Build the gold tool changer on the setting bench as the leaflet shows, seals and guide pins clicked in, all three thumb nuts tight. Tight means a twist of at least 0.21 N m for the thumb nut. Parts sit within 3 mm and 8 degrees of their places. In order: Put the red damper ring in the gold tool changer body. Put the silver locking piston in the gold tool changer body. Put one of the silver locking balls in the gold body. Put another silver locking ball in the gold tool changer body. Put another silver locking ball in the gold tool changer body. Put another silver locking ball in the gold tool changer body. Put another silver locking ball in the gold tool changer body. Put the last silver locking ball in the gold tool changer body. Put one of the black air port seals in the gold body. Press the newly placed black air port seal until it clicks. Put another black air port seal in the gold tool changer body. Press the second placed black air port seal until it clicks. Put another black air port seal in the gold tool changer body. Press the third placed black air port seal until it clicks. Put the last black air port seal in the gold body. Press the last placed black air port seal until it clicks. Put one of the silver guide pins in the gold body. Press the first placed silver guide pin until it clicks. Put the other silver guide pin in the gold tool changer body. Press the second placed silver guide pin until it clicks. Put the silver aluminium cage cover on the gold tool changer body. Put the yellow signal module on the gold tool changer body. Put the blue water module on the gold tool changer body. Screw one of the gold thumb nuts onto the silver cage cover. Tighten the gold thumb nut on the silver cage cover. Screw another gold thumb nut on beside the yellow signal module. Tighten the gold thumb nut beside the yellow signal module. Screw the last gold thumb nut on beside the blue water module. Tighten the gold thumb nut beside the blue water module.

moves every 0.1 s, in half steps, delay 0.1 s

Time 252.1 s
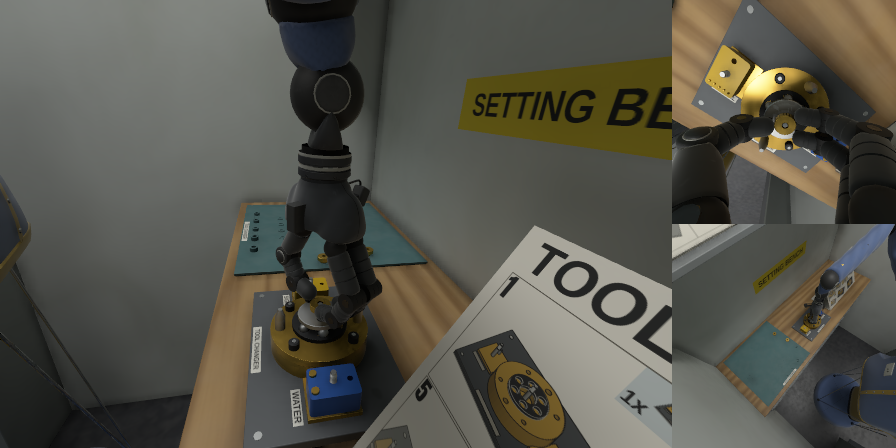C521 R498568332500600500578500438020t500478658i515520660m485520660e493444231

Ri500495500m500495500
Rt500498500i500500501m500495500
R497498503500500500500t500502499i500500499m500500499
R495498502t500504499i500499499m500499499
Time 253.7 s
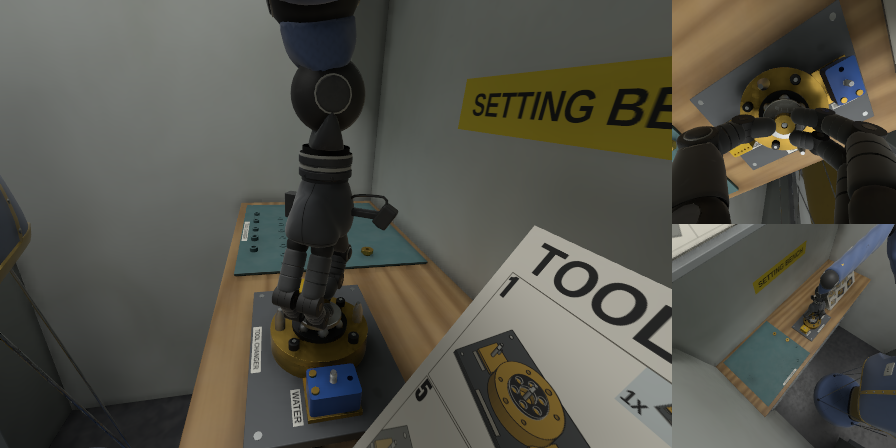C521 R499568331500600500455500411016t500479658i515517660m485518660e493446230

R499498502500596500500
R499498502500596500500
R497496501500598500500e500510494
R497496501501596498500
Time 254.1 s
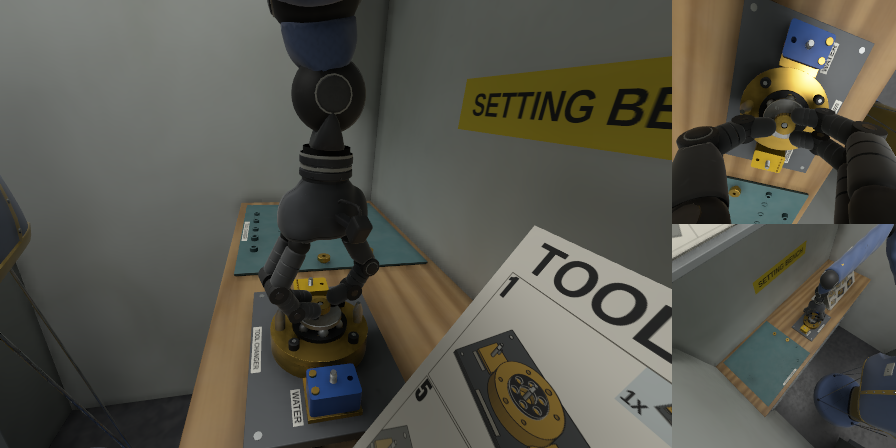C521 R499568331500600500407500464016t500479658i515517660m485518660e494448230

R497496501501594498500e499510496
R499496502500592500500
R499498502500592500500e500508494
R499496502500592500500
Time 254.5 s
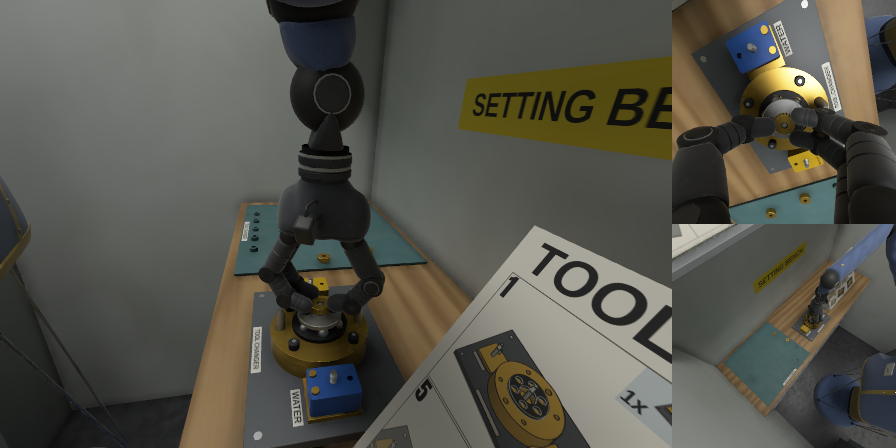C521 R499568331500600500406500534016t500479658i515517660m485518660e494448229

R497496501500592500500e500508494
R497496501500592500500
R497496501500592500500e499508491
R497496501501592498500
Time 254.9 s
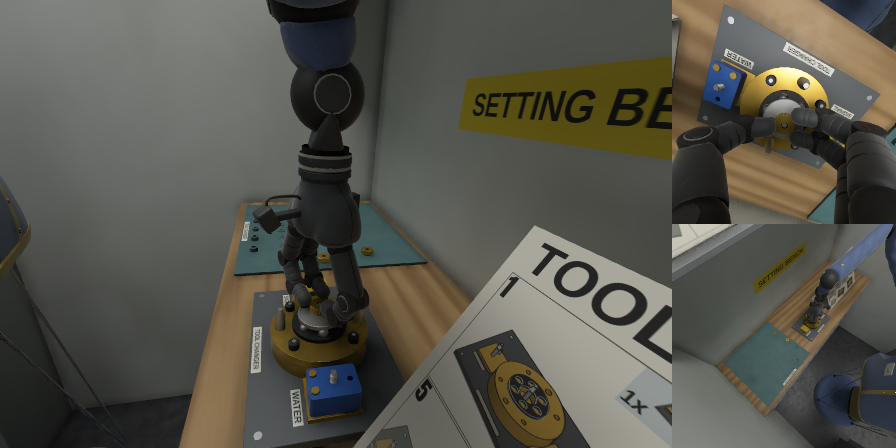C521 R499568331500600500450500587016t500479658i515517660m485518660e494449229

R497496501501582498500e498508493
R499496502500546500500
R499496502500516500500
hold
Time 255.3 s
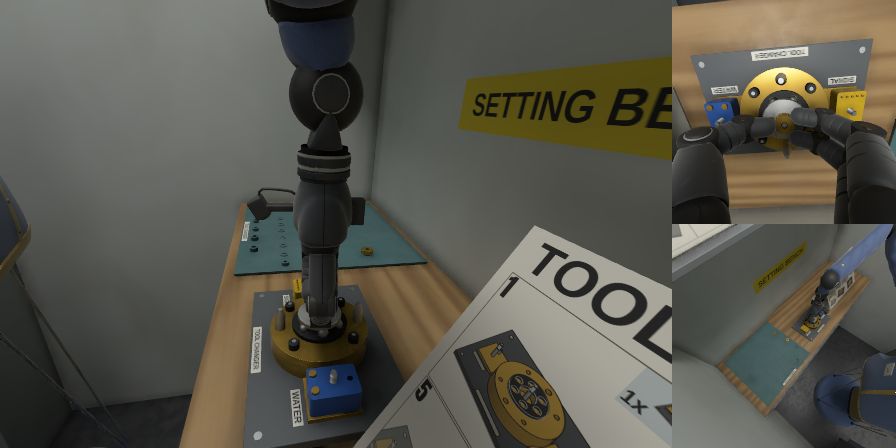C521 R499568331500600499494501600016t500479658i515517660m485518660e494450229

hold
R499498502500542500500
R499498502502578501500e499510491
R499498502502560501500
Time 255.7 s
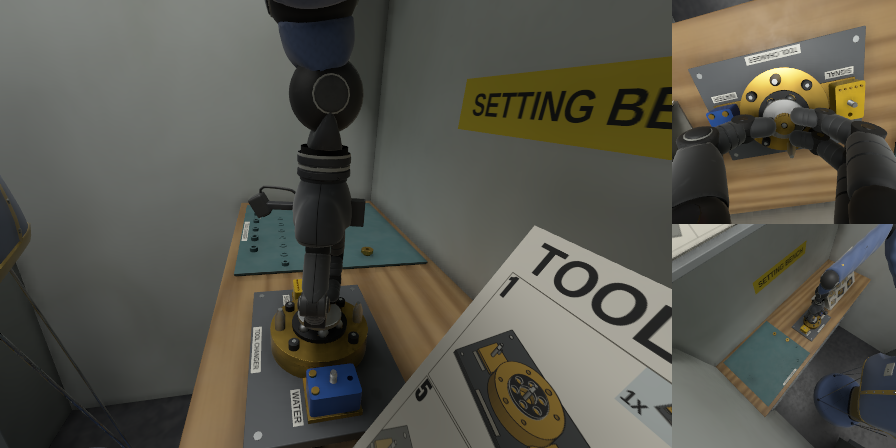C521 R498568331500600499515501599016t500479658i515516660m485518660e494450229

R500498500500524500500
hold
hold
R500498500501544498500
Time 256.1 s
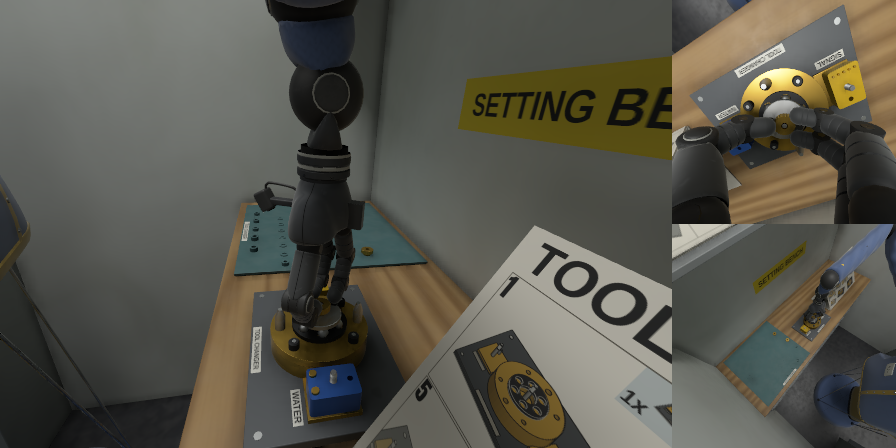C521 R498568331500600500532500595016t500479658i515516660m485519661e494450229

R500498500501580498500e499512491
R502498501500562500500
R503498499500524500500
Rt500514493i500493494m500483490
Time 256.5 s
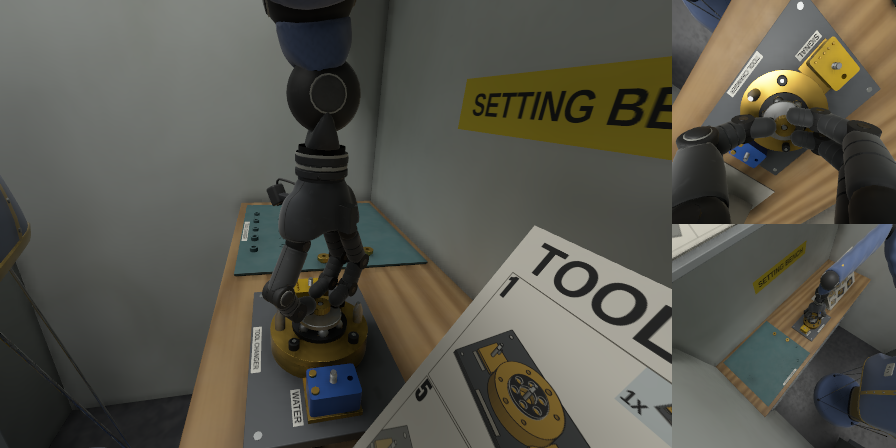C521 R498568332500600499565500576014t500479657i515512659m485520661e495451229

hold
Rt500511495i500495496m500486493
Rt500504498i500498498m500494497
Rt500499500i500501500m500501500
Rt500498500i500502500m500502500
Rt500496500i500504500m500504500
Rt500495500i500506500m500505500
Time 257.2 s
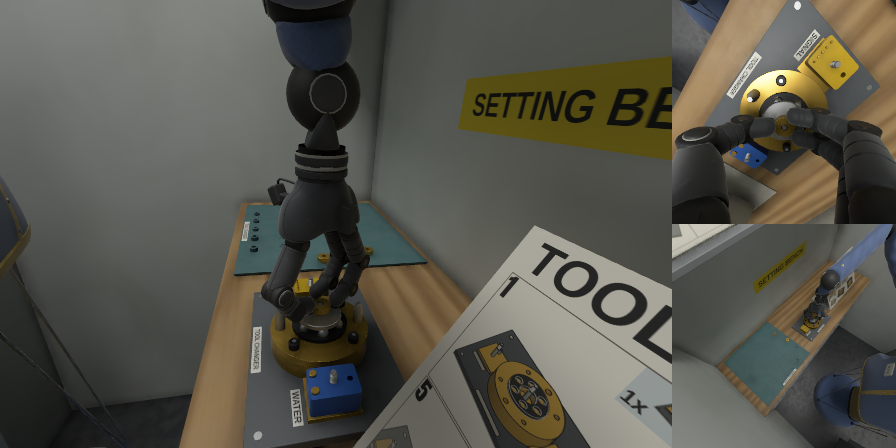C521 R498568332501600500566500576015t500478657i515512659m485520661e495451229

Ri500506501m500503500
Rt500499500i500506501
Rt500501500i500506502
hold
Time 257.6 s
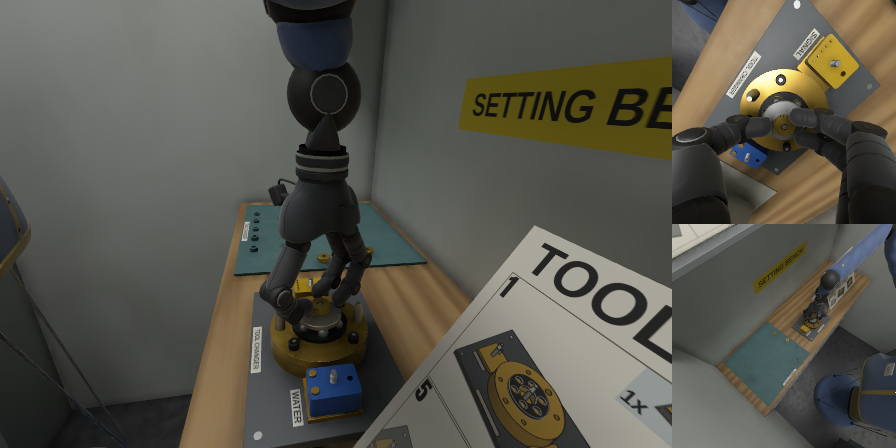C521 R498568332501600500566500575024t500474657i515516658m485524661e495451229

Ri500505502
Ri500506501
Rt500500501
Rm500499499
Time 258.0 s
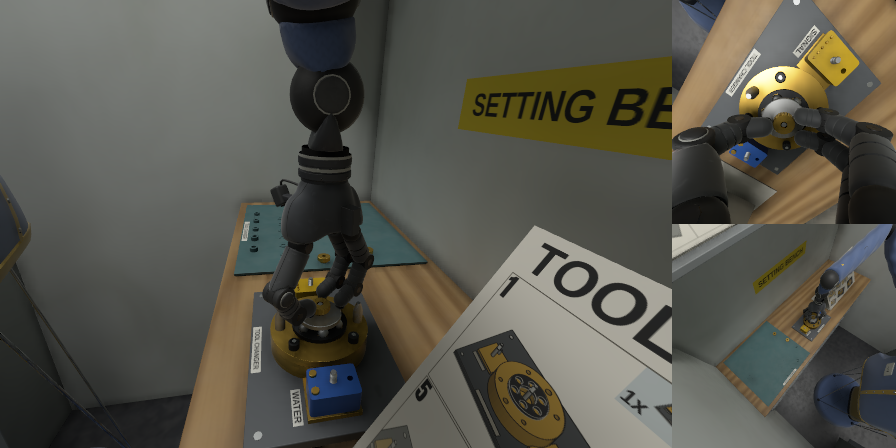C521 R499568331500600500566500575026t500475657i515522660m485524661e495451229

Ri500501500
R497494501
R497484501
R498470506500494500500t500499500i500501500m500501500
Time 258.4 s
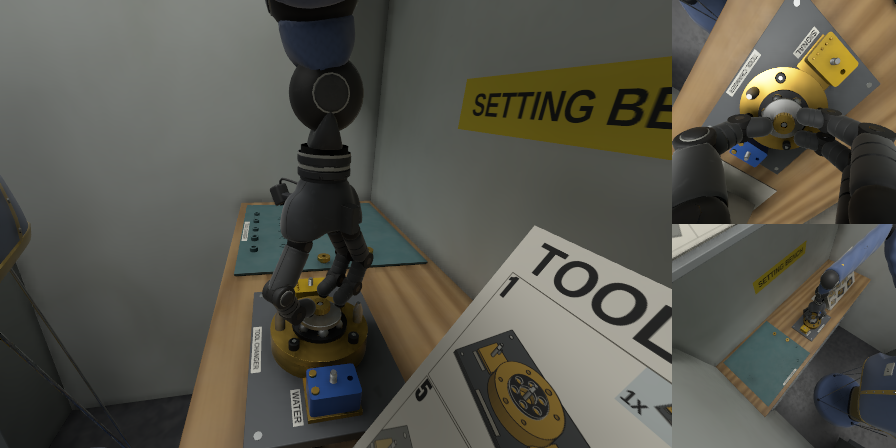C521 R499567331501600500566500575026t500475658i515524660m485524660e495451229

R507470528500472500500
R517476557500446500500e517470553
R523488572500432500500i500501500m500501500e523470572
R524498575500428500500e524478573
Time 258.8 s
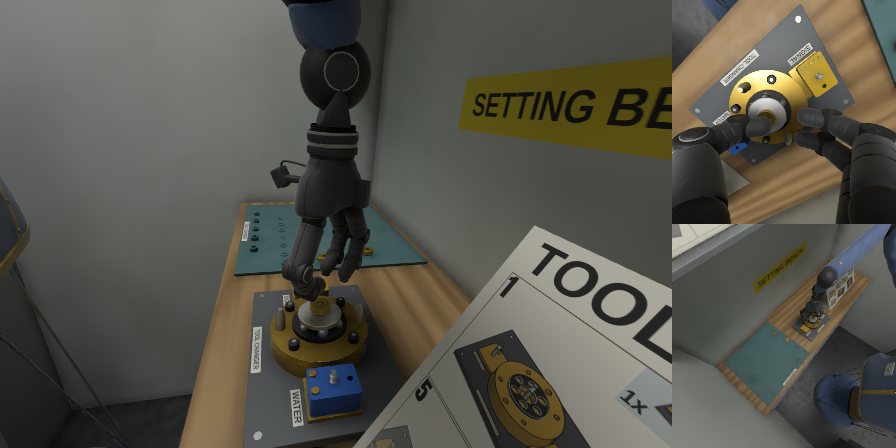C521 R501562340500600500542500591028t500474658i515524660m485524660e496446235

R523506572500428500500e525488571
R523506570501430498500e523490572
R523508572501430498500e521490570
R524508575501428498500e522496574
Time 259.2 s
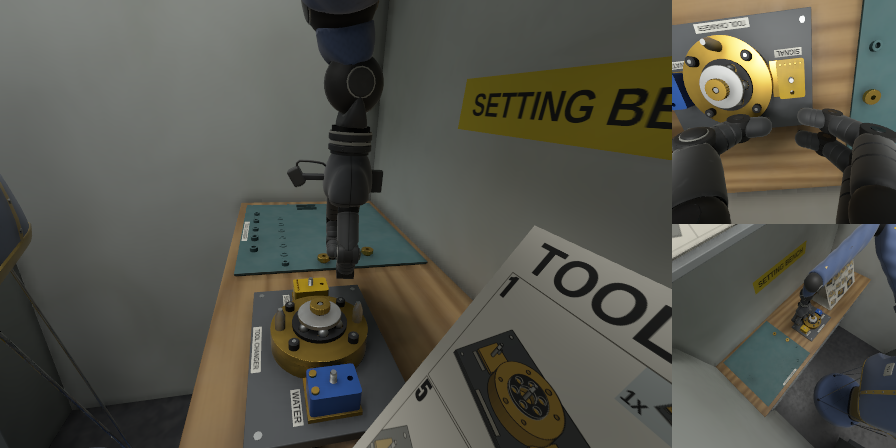C521 R507564356500600499489501599028t500474658i515525660m485525660e501441252

R524508575503428499500e516494572
R522508574502428501500
R523508572501428498500
R524508573501426498500e510494576
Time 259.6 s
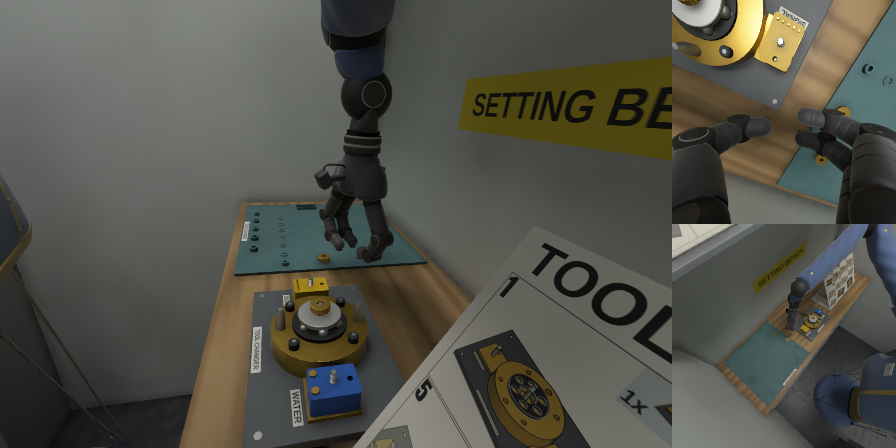C521 R513566372500600499438500579029t500474658i515525660m485525660e505439270

R522508574503428499500e513508569
R522508574503428499500e518528560
R523512572501428498500
R523514570501430498500
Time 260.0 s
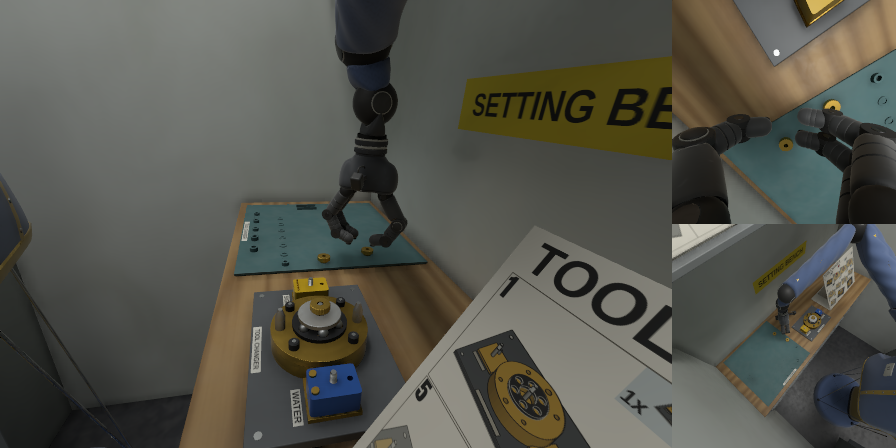C521 R518569388500600500406500535029t500474658i515525660m485525660e507440286

R520514567501436498500
R517518557501444498500
R513520541503460499500
R507520522503478499500e508524518
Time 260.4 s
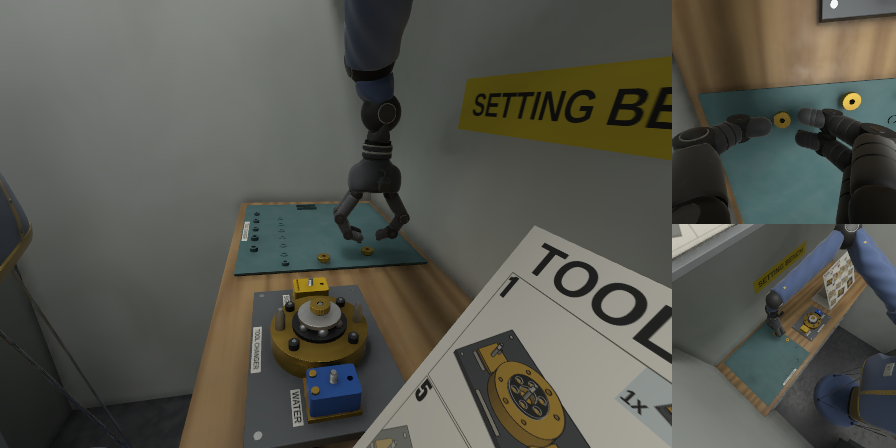C521 R523573402500600499401500489029t500474658i515525660m485525660e508441302

R501516509501490498500e512530502
R499508504e512530496
R497500501e508522495
R496498499500500500500
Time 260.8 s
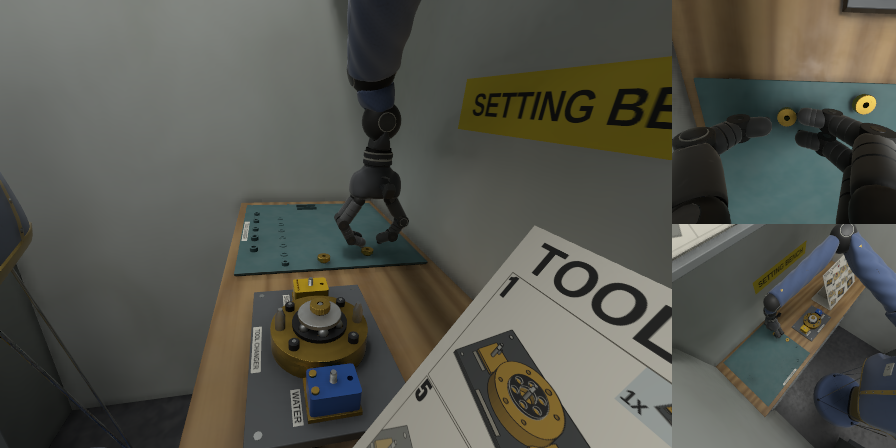C521 R524577404500600500402500482029t500474658i515525660m485525660e510446305

hold
R497496501
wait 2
R496512501
R495526502
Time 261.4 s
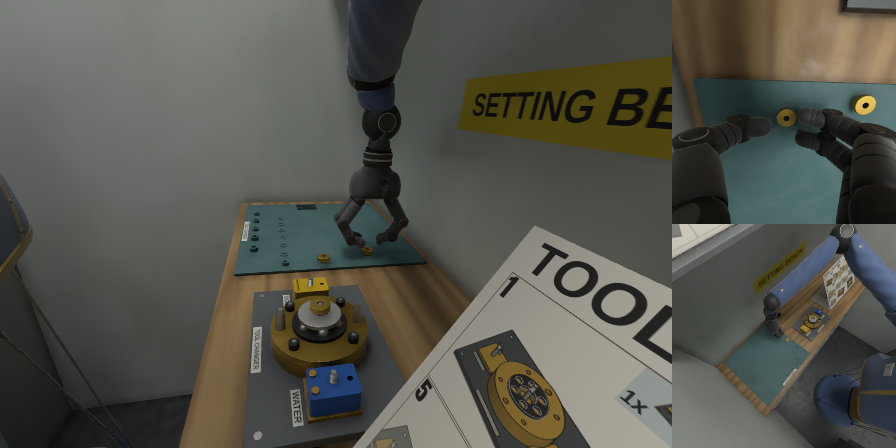C521 R524577404500600500402500482029t500474658i515525660m485525660e510447304

R497528503
R497520501
R496510499
hold
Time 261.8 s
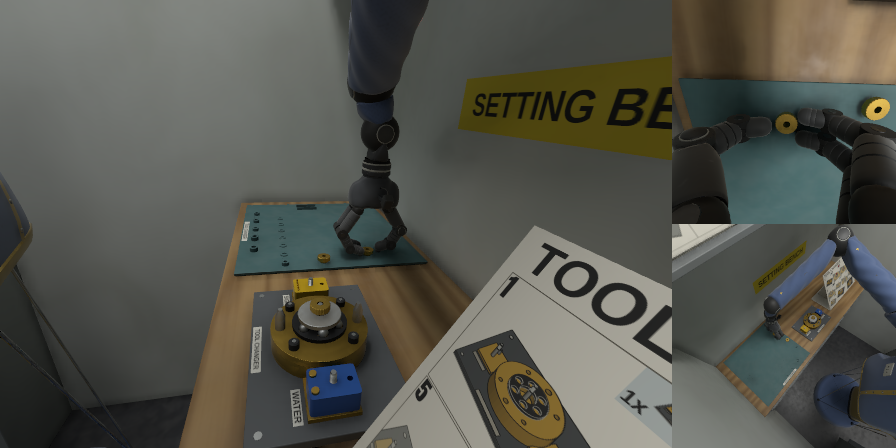C521 R524583404500600500402500482029t500474658i515525660m485525660e511450305

hold
R497496501t500504501i500496500m500496500
Rt500505501i500495500m500495500
Ri500495500m500495500
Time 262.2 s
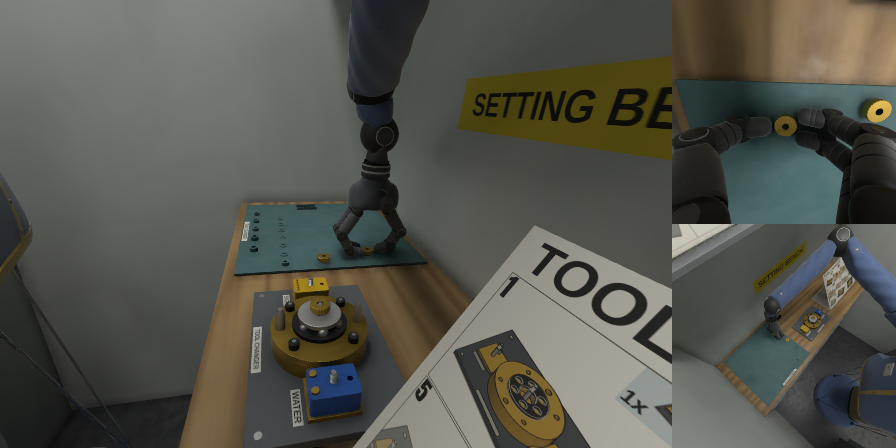C521 R523583404500600500402500482027t500475658i515524660m485525660e511451305

Rt500503500i500495500m500495500
Rt500498500i500495500m500495500
Ri500501500m500498500
Rt500501498i500499499m500500499
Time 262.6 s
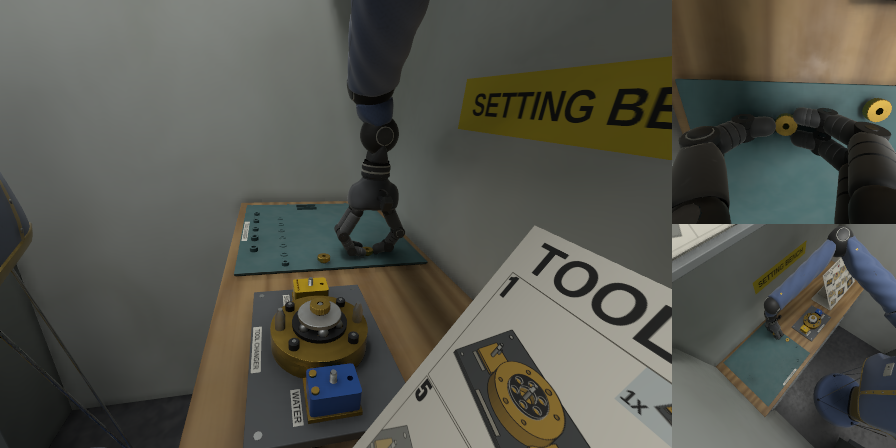C521 R523583404500600500402500482019t500478659i515519660m485519660e511451305

Rt500504498i500499499m500500499
Ri500498499
Rm500498499
Ri500497499
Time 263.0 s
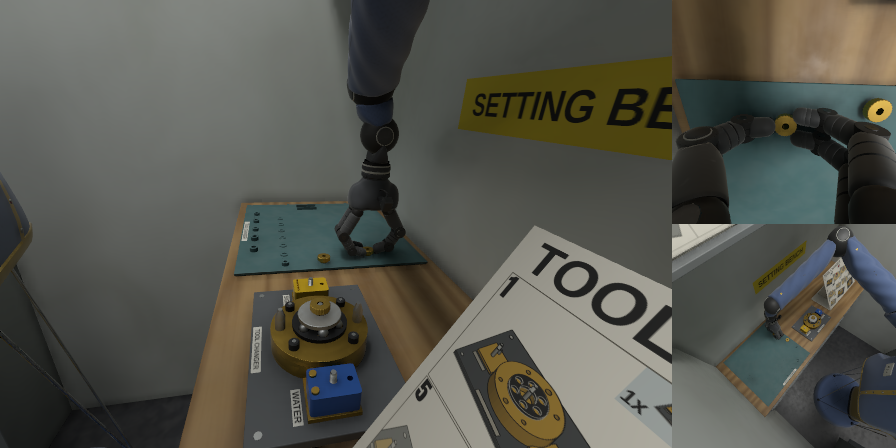C521 R523583404500600500402500482018t500478658i515519660m485519660e511451305

hold
hold
R496484499500498500500
R495472496500492500500
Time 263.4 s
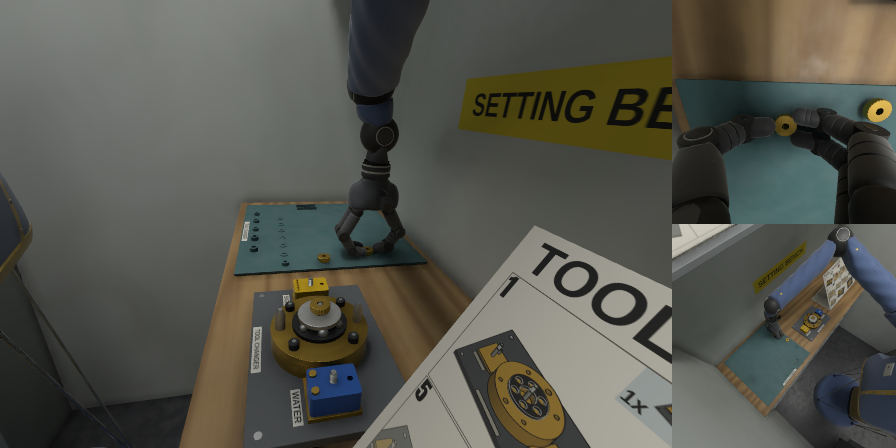C521 R523583404500600500402500482018t500478658i515519660m485519660e511451305

R487466484500472500500e491472484
R475464470500450500500
R470466459500436500500m500498499
R469474457500430500500t500503499i500497499m500497499e497488456
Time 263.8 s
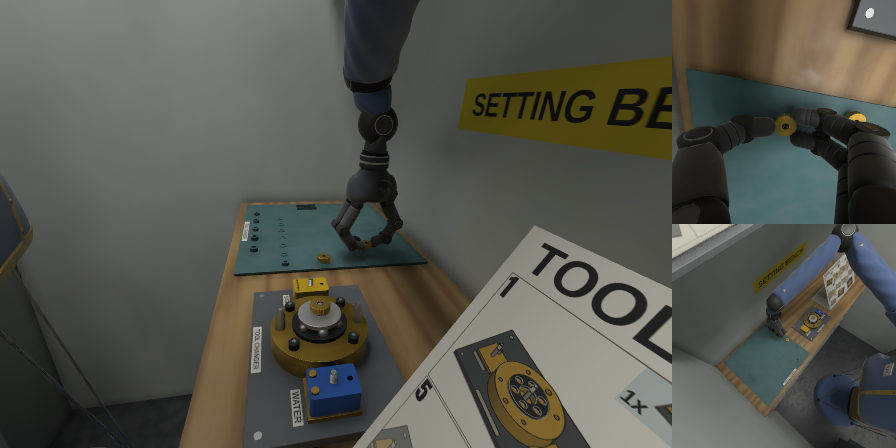C521 R521577400500600500408500462018t500478658i515519660m485518660e509444301

R471480457498426499500e503504452
R471484457498426499500e499498457
R469484457499428502500i500497499e491484461
R469482457499428502500e488476462
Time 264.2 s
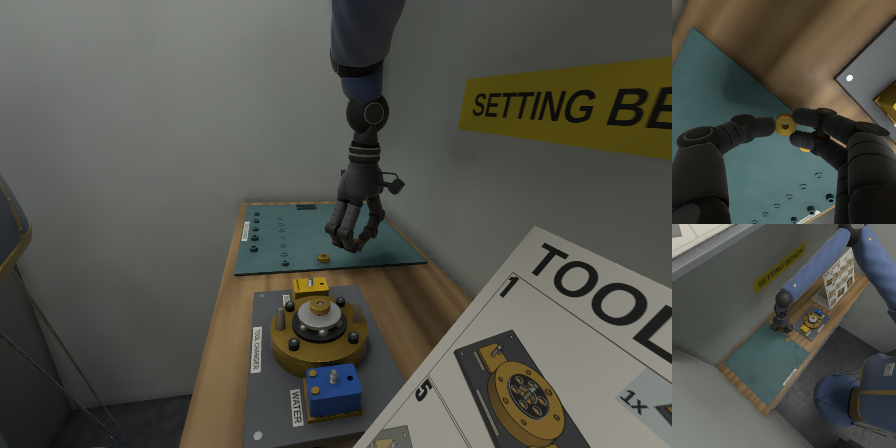C521 R515573390501600500441501419017t500478658i515519660m485518660e508442291

R469482457498428499500e496498454
R469484457498428499500e502516448
R470488455499428502500
R469486457499428502500
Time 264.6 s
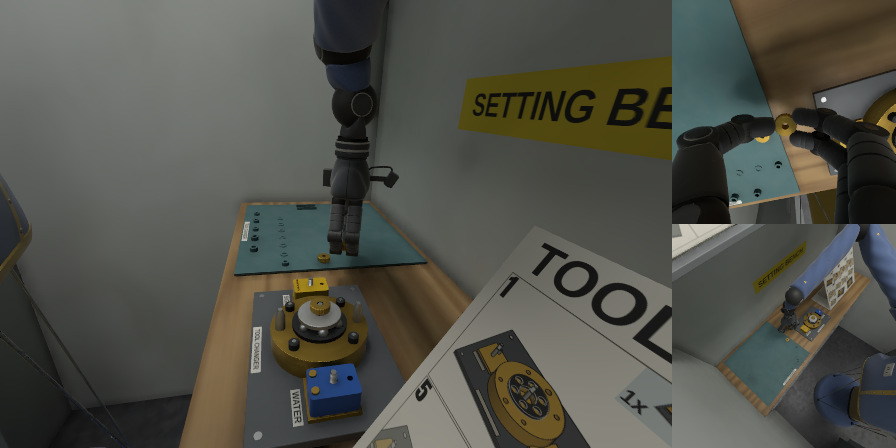C521 R509569381501600500492500400017t500478658i515518660m485518660e507440280

R469484457498428499500
R469482457498428499500e485482460
R469486457497428501500e485482460
R469488457497428501500e487488461
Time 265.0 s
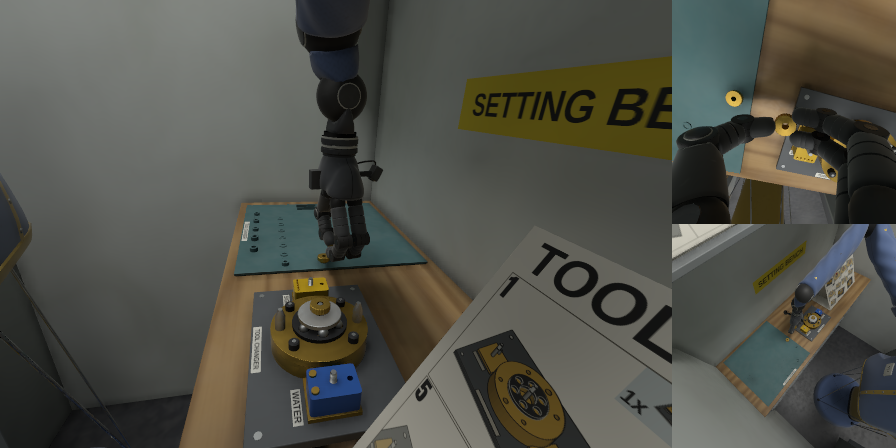C521 R503567371501600500546500411017t500478658i515518660m485518660e504437271

R469488457499428502500e495514449
R470490459500430500500e501532445
R474498461500438500500
R476502466498446499500
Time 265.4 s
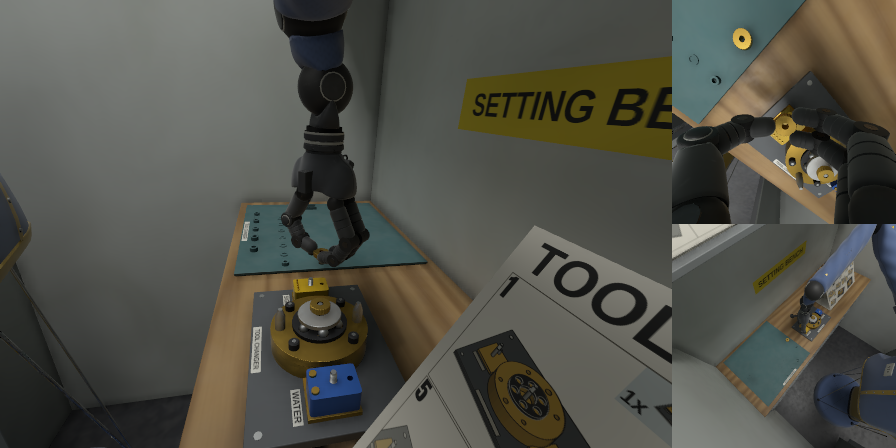C521 R497565361501600501585500448017t500478658i515518660m485518660e502438260

R482504479498460499500
R488510487497474501500
R492510493499488502500
R496506499500496500500
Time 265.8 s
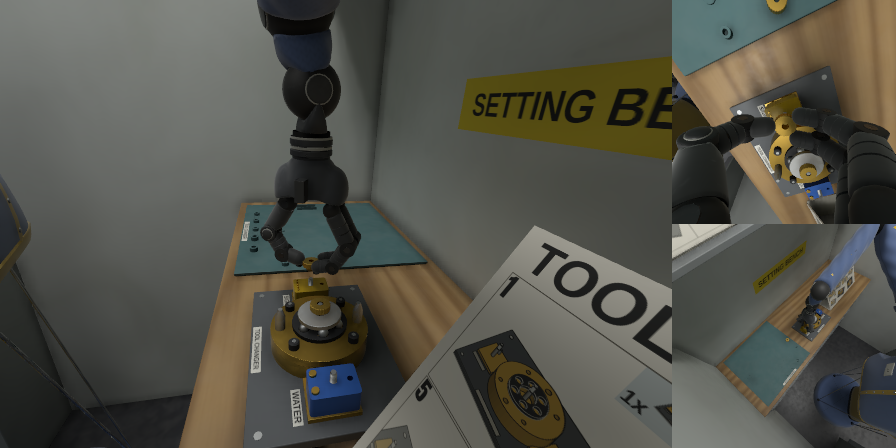C521 R493566355501600500597499477017t500478658i515518660m485518660e502440256

hold
hold
hold
Ri500496498
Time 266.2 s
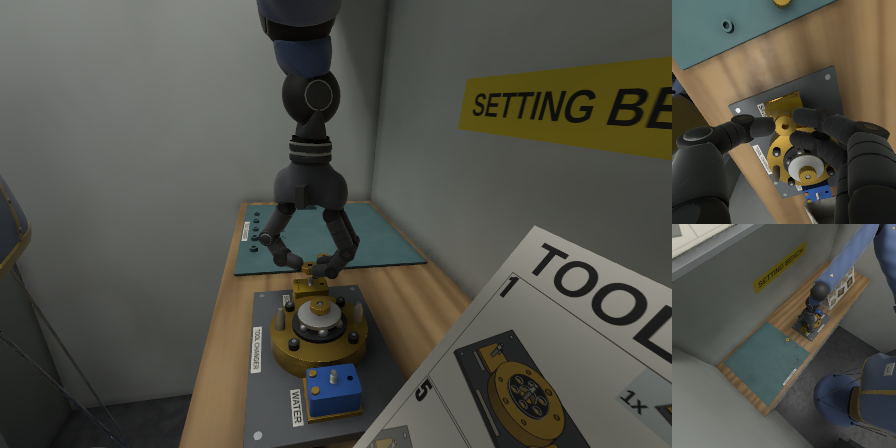C521 R493568355500600500598500479017t500478658i515518660m485518660e502440255

R497498501
hold
hold
hold
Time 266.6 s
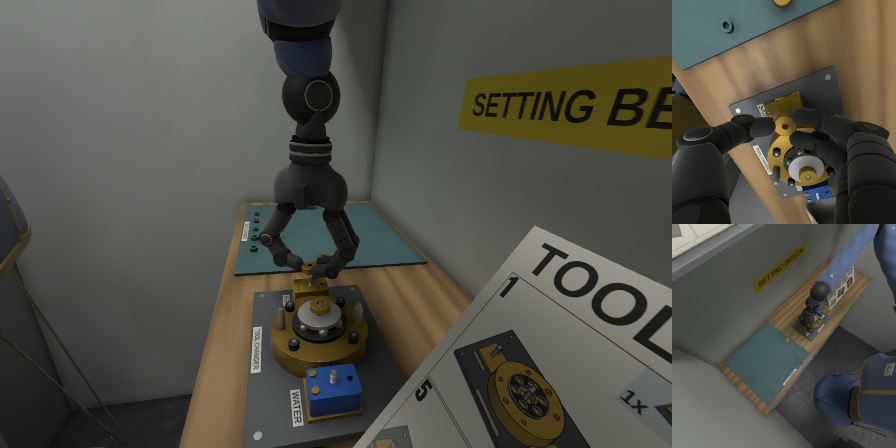C521 R493568355500600500598500479017t500478658i515518660m485518660e502440256

R499504502
R501512503
R499516502
R497516501
R498510499
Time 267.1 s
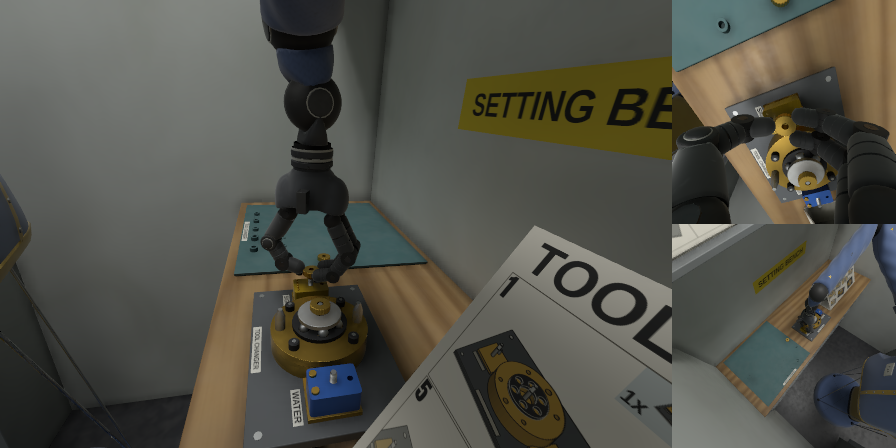C521 R494570355500600500598500479017t500478658i515518660m485518660e503442256

hold
Rt500503499i500498499
hold
R497496503500506500500t500504499i500497499m500497499e499498497
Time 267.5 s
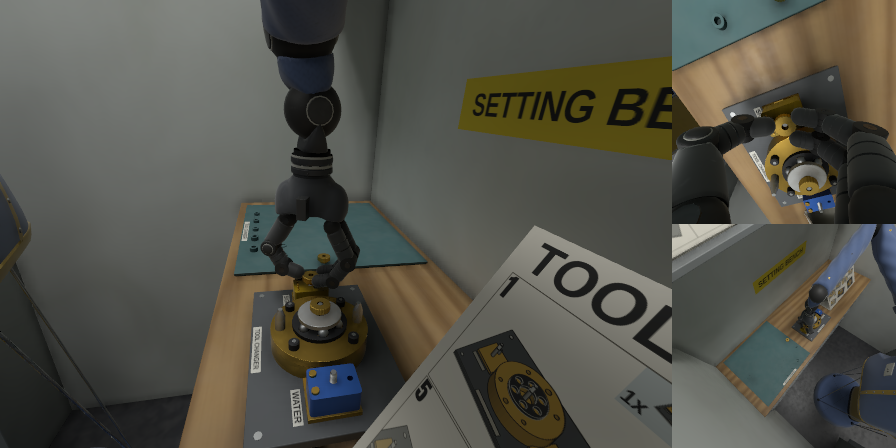C521 R494572355500600500598500479017t500478658i515517659m485518660e503443256

R497496503500540500500t500505498e499502497
R499496504500576500500m500496499
R499496502500592500500e502512494
R499498502500596500500m500496498
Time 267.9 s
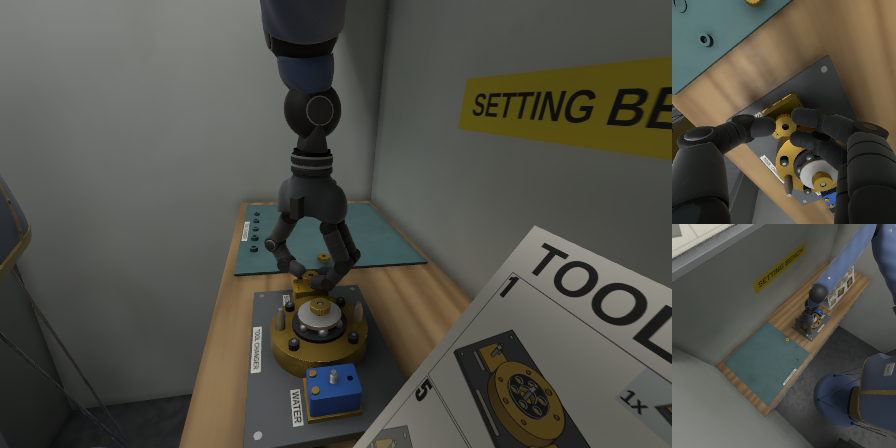C521 R493572355500600500588500452016t500479659i515517660m485518660e503444256

R499498502500596500500e504512495
R499496502500596500500
R499496502500596500500e502512494
R499498502500596500500
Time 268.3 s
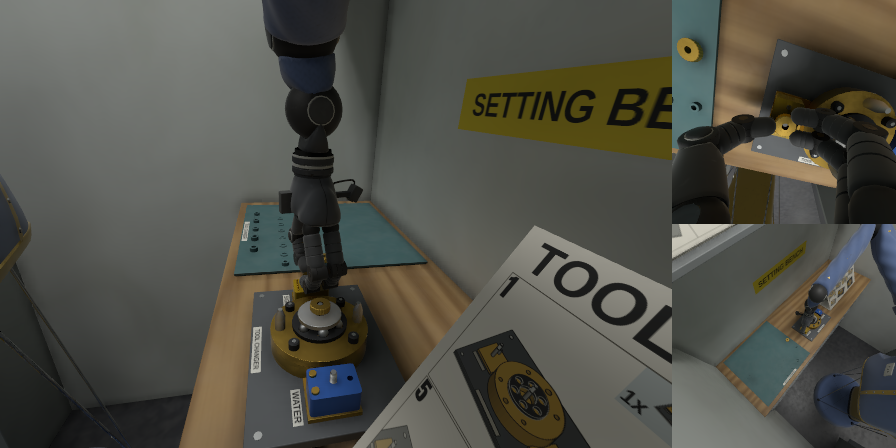C521 R494572355500600500534500406016t500479659i515517660m485518660e504445256

R499496502500596500500e502512494
R500496500500594500500
R498498499500596500500e501512496
R498498499500594500500
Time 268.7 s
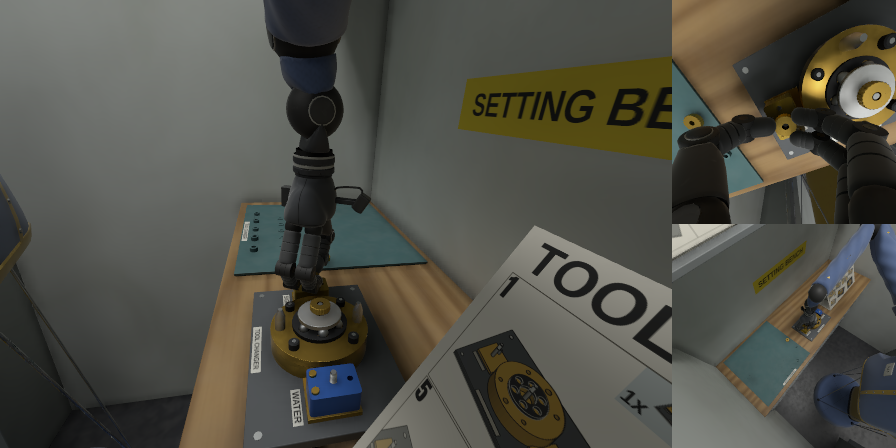C521 R494572355500600500463500407016t500479659i515517660m485518660e505447255

R497496501500594500500
R498496499500596500500e501510496
R498496499500594500500
R497496501498594499500e503510497
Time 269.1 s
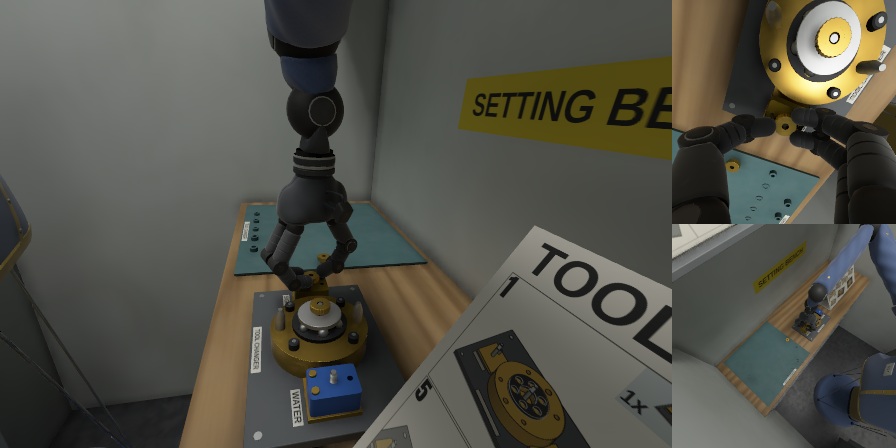C521 R494572355500600500411500455016t500479659i515517660m485518660e505449254

R498498499500594500500
R497498501500594500500e501510496
R496496501500594500500
R496496501500594500500e501512496
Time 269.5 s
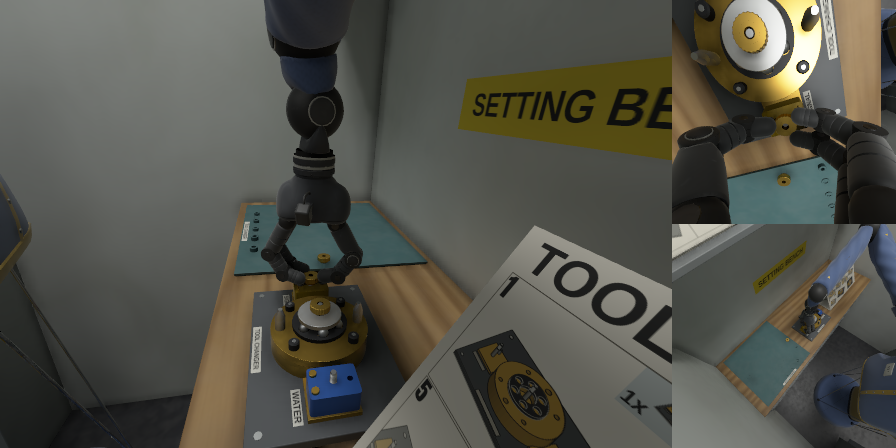C521 R494572355500600500403500525016t500479659i515517660m485518660e505451254

R496496501500594500500
R496496501500596500500e500508494
R496496501500594500500
R496496501500594500500e501510496
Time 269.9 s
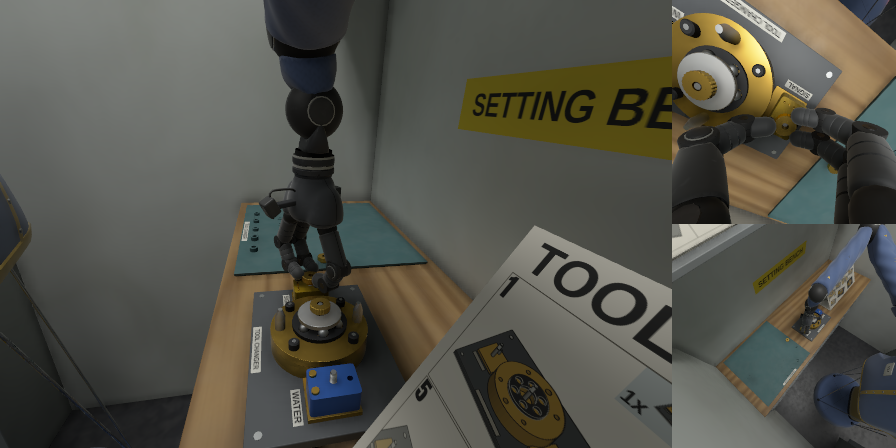C521 R494572355500600500444500583016t500479659i515517660m485518660e506452253

R495496502500596500500
R495496502500596500500e502510494
R497496503500594500500
R497496503500592500500e501510496
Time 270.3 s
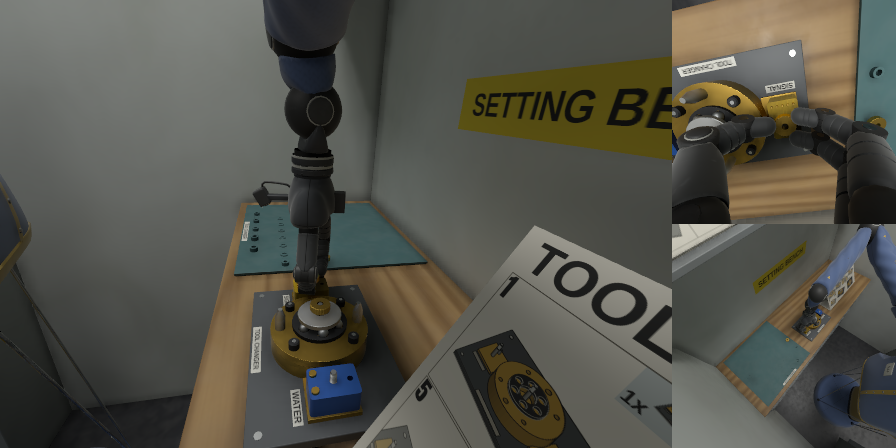C521 R494572355500600500513500599016t500479659i515517660m485518660e506454253

R497498503500596500500t500502499i500498499m500498499
R497498503501596498500t500501500i500500499m500499500e502510490
R497496503501582498500t500499500i500502500m500502500
R497496501500548500500t500498500i500503500m500503500
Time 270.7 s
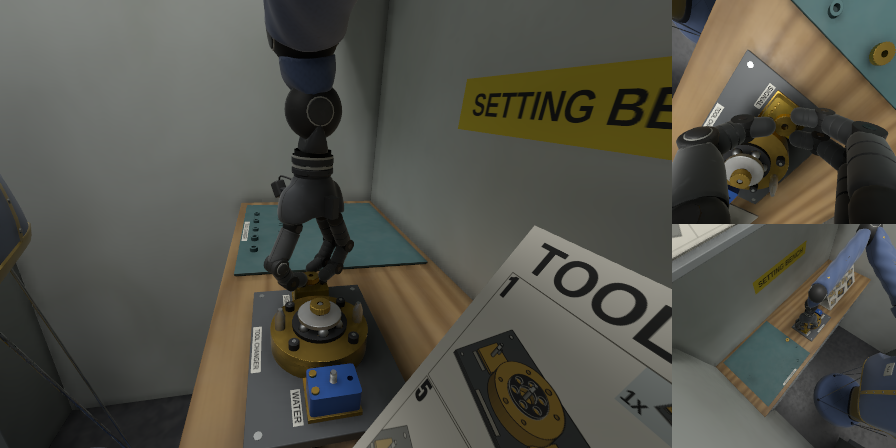C521 R494572355500600500574500567017t500478659i515517660m485518660e507455253

Rt500496500i500505500m500504500
hold
hold
R496498501500460500500t500500499m500502500e498498495
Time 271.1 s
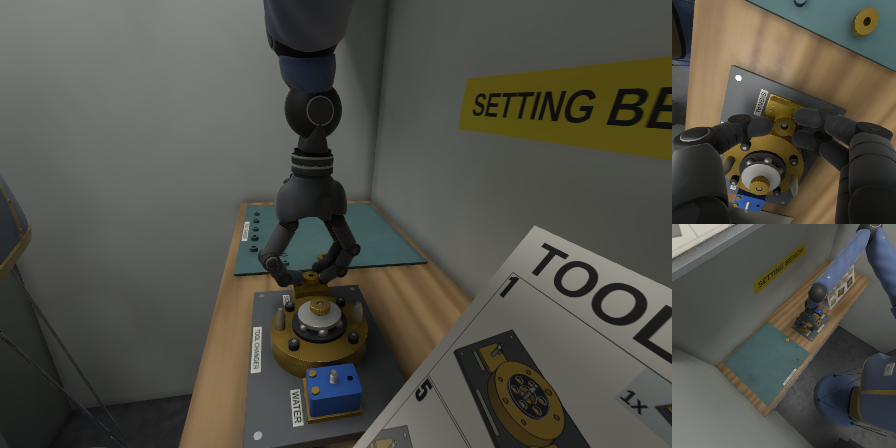C521 R494572355500600500587500550024t500475659i515521660m485521660e507456253

R498498499500418500500t500501500i500501501
R498496499500404500500t500501500i500501500e498496495
R498498499500406500500
R498498499500404500500e497496497
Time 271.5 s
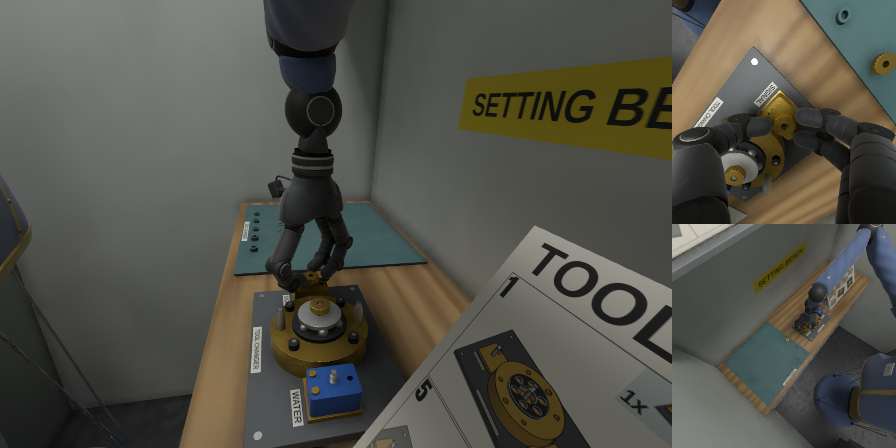C521 R494572355500600500554500584026t500475659i515523660m485523660e506454253

R498498499500406500500
R497496501501404498500e497496497
R499496502501404498500
R499496502498404499500e500496500
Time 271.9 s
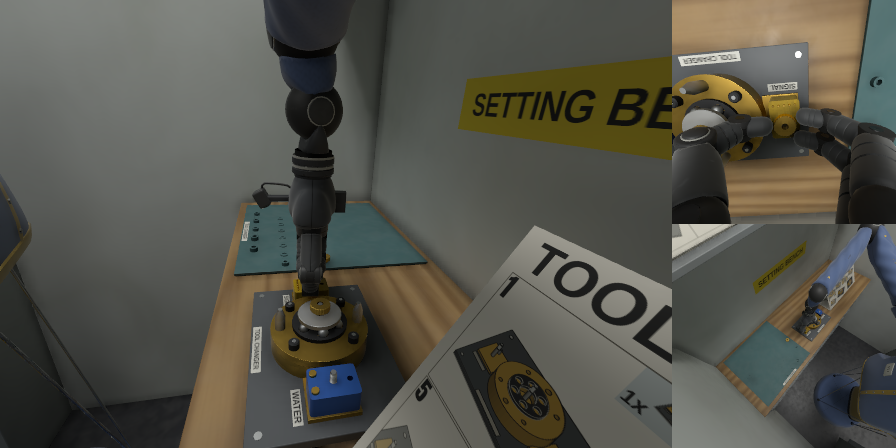C521 R494572355500600500484500599026t500475659i515523660m485523660e506453253

R497498501498404499500
R497498501500404500500e497494497
R497498501500404500500
R499496502500406500500
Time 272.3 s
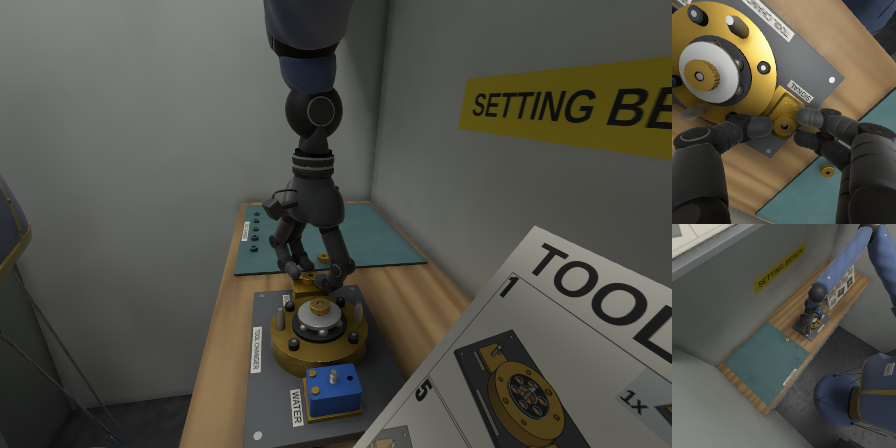C521 R494572355500600500422500563026t500475659i515523660m485523660e506451254

R499498502500404500500e498496499
R497498501500406500500
R497496503501404498500
R497496503501404498500e497496501
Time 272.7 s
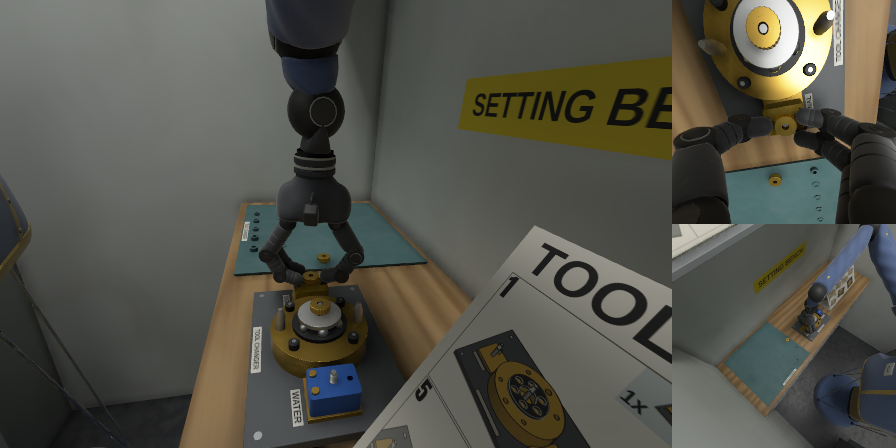C521 R494572355500600500400500495026t500475659i515523660m485523660e505450254

R497496501498404499500
R497496501498406499500e498492499
R497498501500406500500
R496498501500404500500e497496497
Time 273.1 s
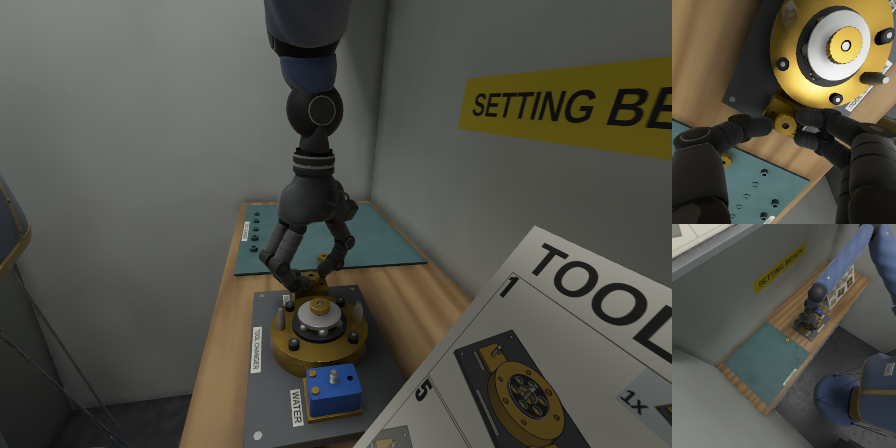C521 R494572355500600499429500430026t500475659i515523660m485523660e505448255

R496498501500404500500
R497496503500404500500e499496497
R497496503500406500500
R496496501500406500500e497494497
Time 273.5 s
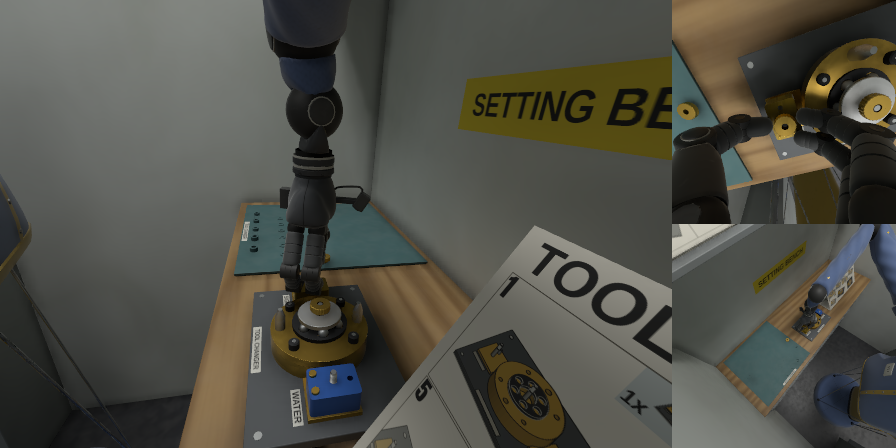C521 R494572355500600500494500400026t500475659i515523660m485523660e504446256

R496498501500404500500
R496498501500404500500e498496499
R496498501500404500500
R496496501500404500500e497494497
